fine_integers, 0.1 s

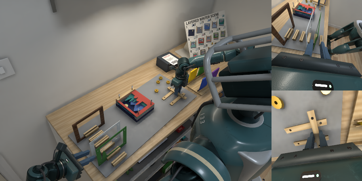R 415 -335 830, -1 0 -100, -4 -100 0, 17. L 406 325 945, -2 -88 -48, -100 3 0, 23. Base. Camera 9 515 1694, 48 -55 -69, -73 -68 3
41536,-33495,82993,-31403,579,86,1675,40578,32487,94456,15401,-15855,9201,2350,0,0,0

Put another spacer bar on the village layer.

41523,-33497,82961,-31398,581,87,0,40578,32487,91257,15401,-15867,9199,2350,-2,-1,0
